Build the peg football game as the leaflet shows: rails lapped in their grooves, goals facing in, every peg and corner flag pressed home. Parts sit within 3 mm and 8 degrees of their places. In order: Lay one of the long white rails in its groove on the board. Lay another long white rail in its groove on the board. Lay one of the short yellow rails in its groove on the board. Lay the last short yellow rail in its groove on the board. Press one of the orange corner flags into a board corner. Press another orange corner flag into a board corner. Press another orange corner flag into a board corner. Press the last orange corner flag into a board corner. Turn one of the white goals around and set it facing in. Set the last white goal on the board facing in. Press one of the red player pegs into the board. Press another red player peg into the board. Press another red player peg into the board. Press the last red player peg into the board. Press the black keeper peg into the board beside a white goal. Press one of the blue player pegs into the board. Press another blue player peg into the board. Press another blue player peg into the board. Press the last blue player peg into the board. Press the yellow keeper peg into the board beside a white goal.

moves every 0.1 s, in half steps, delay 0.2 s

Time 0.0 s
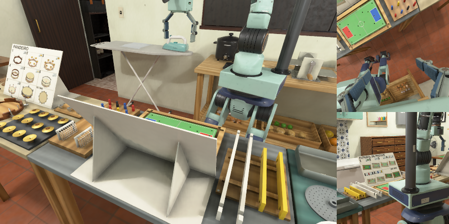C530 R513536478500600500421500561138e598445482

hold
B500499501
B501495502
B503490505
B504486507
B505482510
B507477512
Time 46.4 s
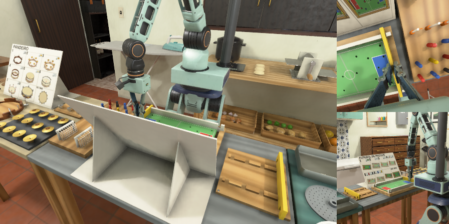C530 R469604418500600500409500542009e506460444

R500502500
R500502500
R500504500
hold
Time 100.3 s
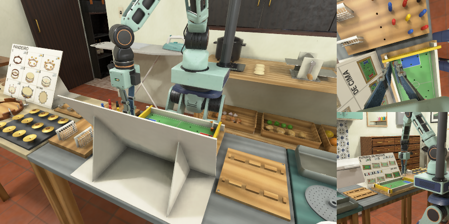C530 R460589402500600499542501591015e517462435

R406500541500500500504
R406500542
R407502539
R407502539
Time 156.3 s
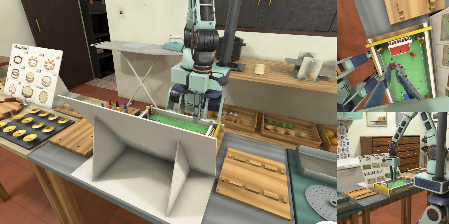C530 R530597400500600500458500409013e523453448

R500520500
R500506500
hold
hold
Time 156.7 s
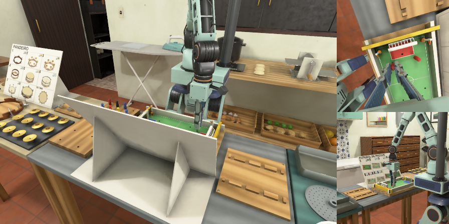C530 R531602400500600499458499409013e523456443

R500502500
R501502502
R501502502
R500504500
hold
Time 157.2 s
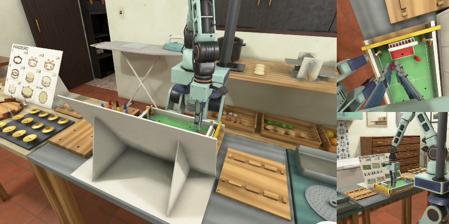C530 R531602400500600499458499409013e523456443

hold
hold
hold
hold
R501500502
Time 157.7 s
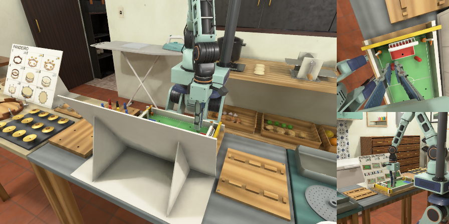C530 R531603400500600499458499409013e523456442

R503500501
R502502499
R502504499
R500504500
hold
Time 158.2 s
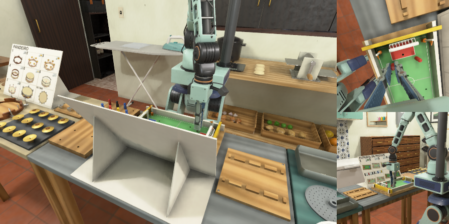C530 R531603400500600499458499409013e523456442

R501504502
hold
R501506502
R501506502
R501506502
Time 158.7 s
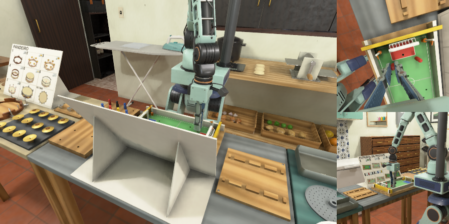C530 R531604400500600499458499409013e523457441

R501506502
R501508502
R500508500
R502508499
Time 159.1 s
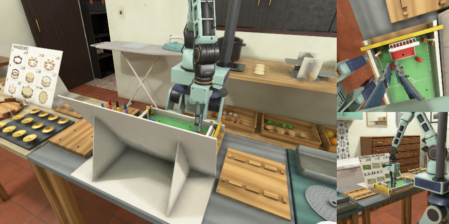C530 R531604400500600499458499409013e523457441

hold
R500510500
hold
R500510500
R500510500
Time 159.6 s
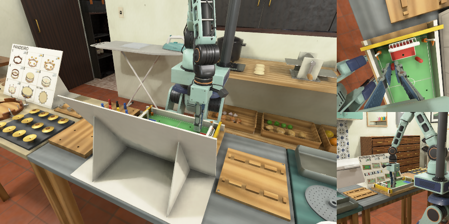C530 R531605400500600499458499409013e523457440

R500510500
R500510500
R500512500
hold
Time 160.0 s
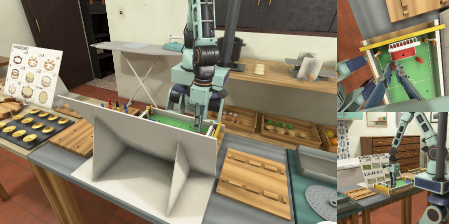C530 R531605400500600499458499409013e523458440

R500512500
hold
hold
hold
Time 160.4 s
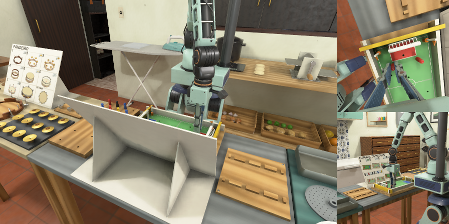C530 R531606400500600499458499409013e523458439

R500506500
R502502499502500499515
R502502499502500499509
hold
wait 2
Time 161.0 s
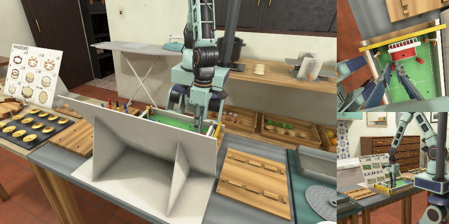C530 R531606400500600500458500409022e523458439

hold
R498492501
R499484503
R501470502
R497458499
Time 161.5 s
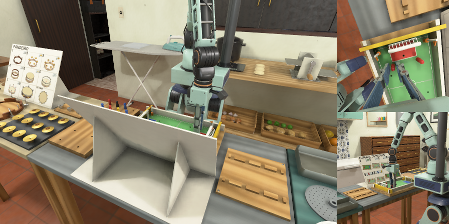C530 R531605400500600500458500409022e523457441

R489444502
R478438506500500500500
R451454520
R426480532
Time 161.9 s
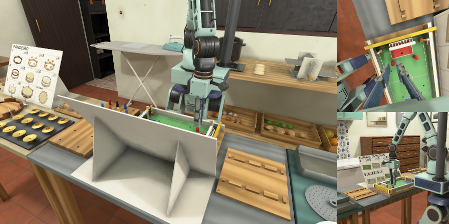C530 R530595401500600499458499409022e523452452

R413496537
R411498538500500500504
R414500539
R414502539
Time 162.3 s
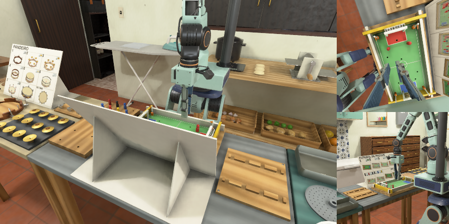C530 R514590407501600499458499409022e519450460

R413504537
R408502538
R411502538
R413502542
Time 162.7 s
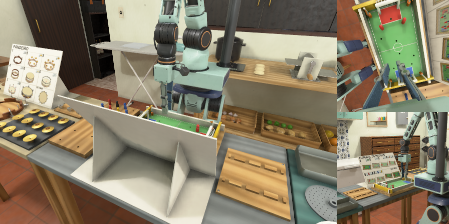C530 R495591415501600499458499409026e513450464

R418502542
R417500537
R412500536
R408502533
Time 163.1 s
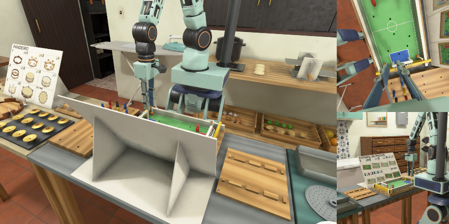C530 R476591424501600499458499409026e506451467

R409502535
R411500538
R412500540
R411504538
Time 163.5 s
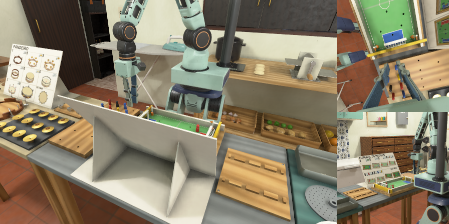C530 R456591431501600499458500409026e496455469

R413508537
R418514534e457526502
R443536525
R470558508
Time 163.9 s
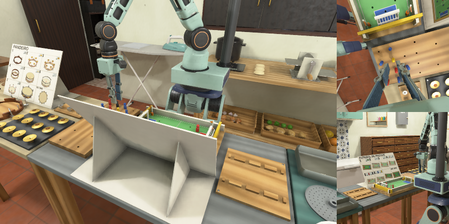C530 R437592439501600499458500409026e486460472

R489560502
R497548499
R502532499
R502518499
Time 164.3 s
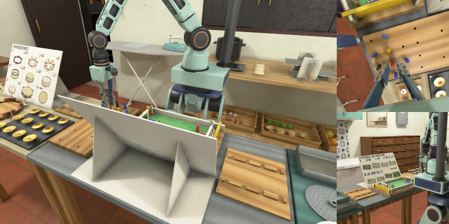C530 R431603441501600499458500409026e478467469

hold
hold
hold
R503498501500500500495
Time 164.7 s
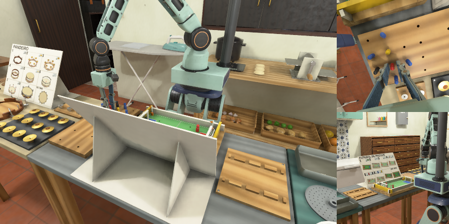C530 R431607441500600499458499409026e477468469

R503498501500500500474
R503498501
hold
hold
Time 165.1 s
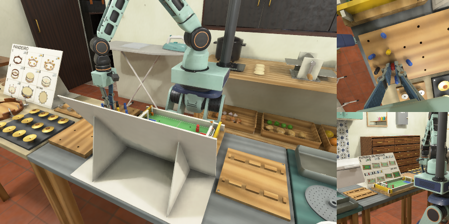C530 R431607441500600499458499409013e477467469

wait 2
R500492500
R500482500
R500466500
R502452499
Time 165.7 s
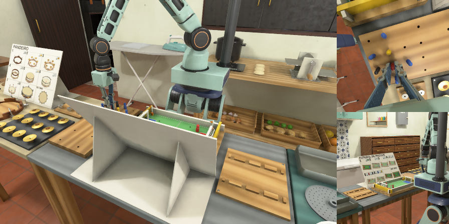C530 R431605441500600499458499409013e478466469

R503436498
R509430495
R531446482
R557472466
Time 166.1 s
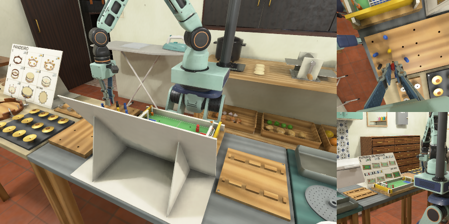C530 R432594441500600499458499409013e486460472

R571494456
R575502454
R576502455
R575500458
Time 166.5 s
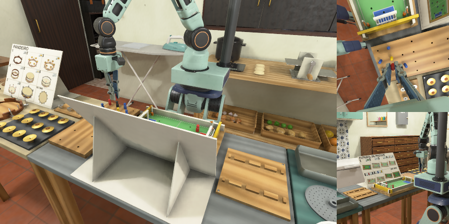C530 R444588434500600499458499409013e495455469

R579500456
R579500453
R581502452
R580502451
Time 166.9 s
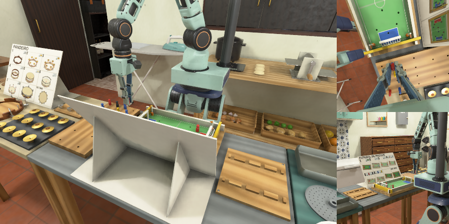C530 R461589424500600499458499409013e503453466

R579502453
R577502457
R577502457
R579502456
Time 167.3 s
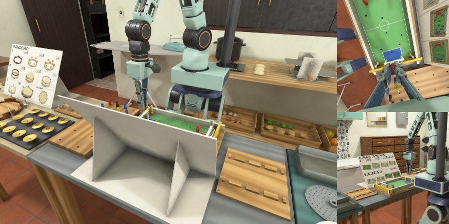C530 R479589414500600500458499409013e509452462

R581502457
R580502458
R577500457
R572504457
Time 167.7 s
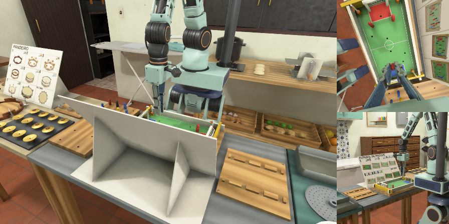C530 R496589405500600499458499409013e514451457

R558524468
R538546482
R519552493
R509546499
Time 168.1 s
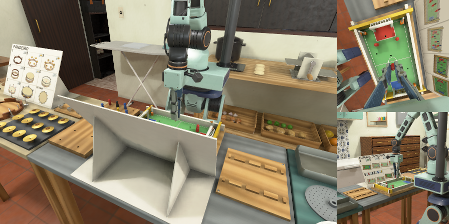C530 R510593398500600500458500409013e516454449

R501532502
R499522503
R500510500
hold
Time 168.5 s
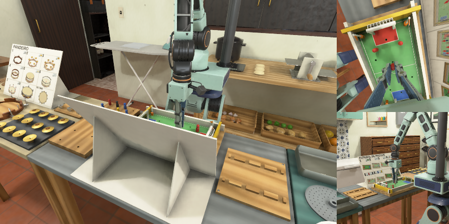C530 R512602398500600499458500409013e514457443

hold
hold
R503500501
hold
R502500499
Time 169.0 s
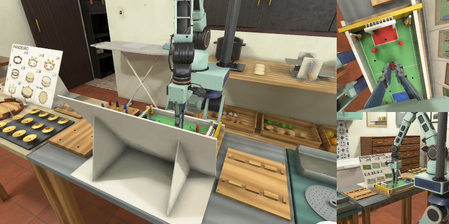C530 R512603398500600499458499409013e514458443

hold
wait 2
R502500499
R503502498
hold
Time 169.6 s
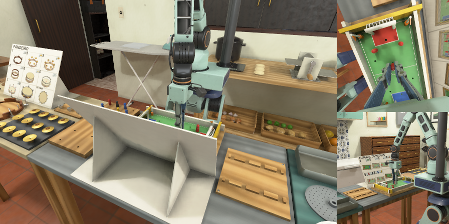C530 R513603397500600499458499409013e514458443

R502502499
R502500499
R503500498
R503502498
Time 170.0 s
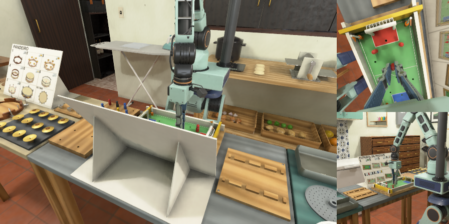C530 R513603397500600499458499409013e514458442

R502504499
hold
R498502501
R497504499
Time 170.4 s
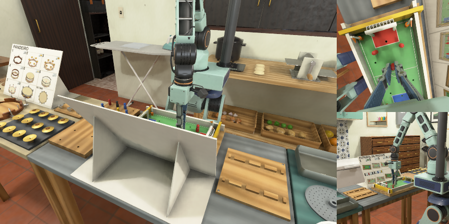C530 R514603397500600499458499409013e515458442

hold
R500506500
R500508500
R500510500
hold
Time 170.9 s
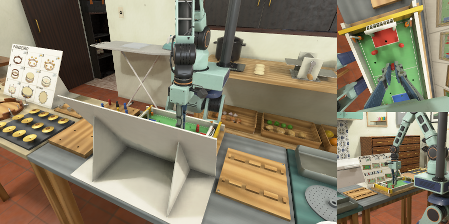C530 R514604397500600499458499409013e514458442

R500512500
hold
R498514501
hold
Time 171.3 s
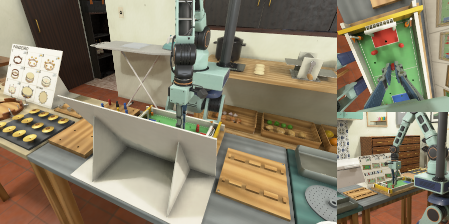C530 R513604397500600499458499409013e514458441

R501514502
R503514501
R503514501
R500514500
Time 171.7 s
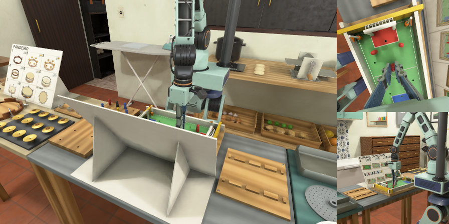C530 R513604397500600499458499409013e514459441

R500514500
R500514500
R503514501
R503514501
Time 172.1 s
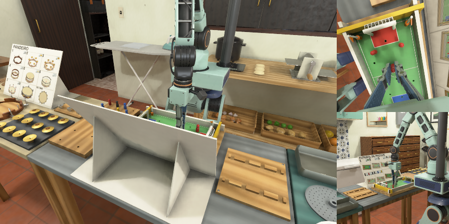C530 R513605397500600499458499409013e514459440

hold
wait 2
R502506499
R501500497
R501496497
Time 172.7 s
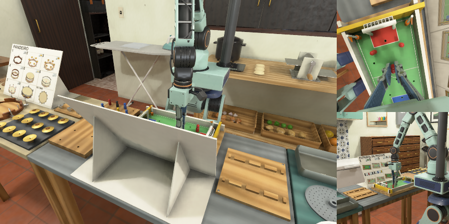C530 R513606397500600499458499409012e514459440

R500494500
R499492503
R498494504
hold
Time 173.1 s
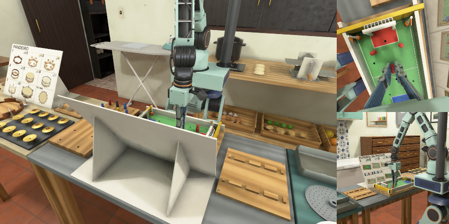C530 R513605397500600499458499409012e514459441

hold
hold
R499500503
R498500504
R498502504
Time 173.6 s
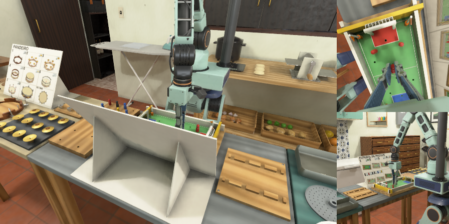C530 R513604397500600499458499409012e514458442

R499504503
hold
hold
hold
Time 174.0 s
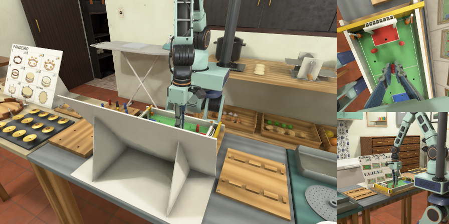C530 R512605398500600499458499409012e514459442

R500502500
R499502498
hold
R501502497
hold
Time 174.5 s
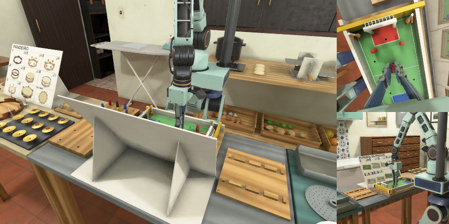C530 R512605398500600499458499409012e514459441

hold
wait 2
R500502500
R500504500
hold
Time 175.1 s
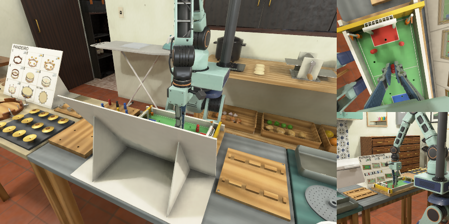C530 R513605397500600499458499409012e514459441

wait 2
R500502500
hold
R500502500
R502504499
R501504497
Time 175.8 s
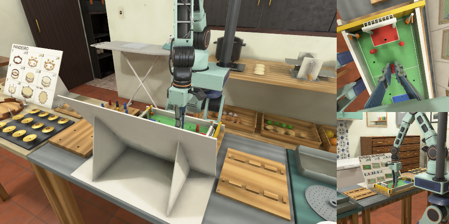C530 R512606397500600499458499409012e514459440

R502502496
hold
R502502496
R504502495
hold
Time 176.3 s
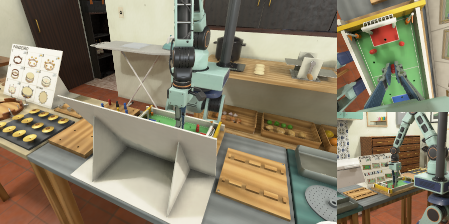C530 R513606397500600500458500409012e514460440

hold
R500500500500500500500
hold
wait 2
R502500499500500500514
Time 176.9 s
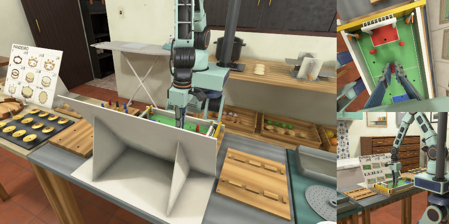C530 R513606397500600500458500409012e514460440

hold
R502500499500500500497
R501502497
R502502496
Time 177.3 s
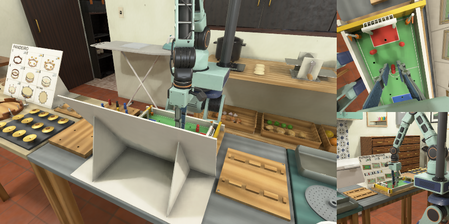C530 R513606397500600500458500409024e514460440

R502502499
R502502499
hold
R502502499499500498500
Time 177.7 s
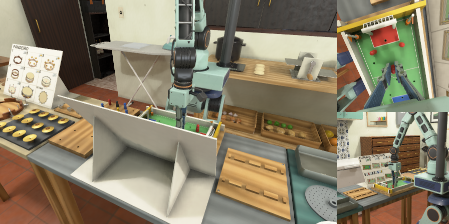C530 R513606397500600500458500409013e514460439

hold
hold
hold
R503500501
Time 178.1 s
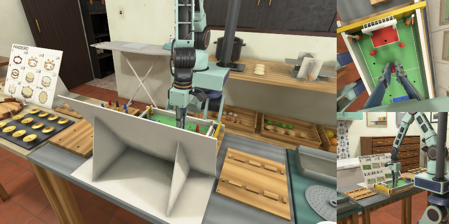C530 R513606397500600499458500409013e514460439

hold
R503500498
hold
hold
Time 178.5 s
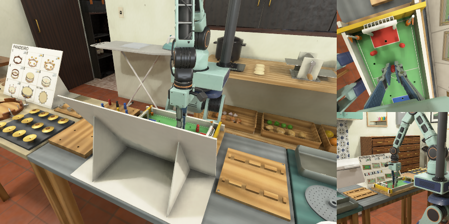C530 R514606397500600499458500409013e514460439

hold
R498500501
R497500502
hold
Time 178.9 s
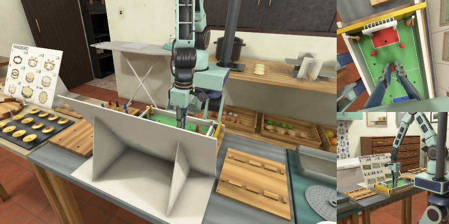C530 R514606397500600499458500409013e514460439

R497500502
hold
hold
hold
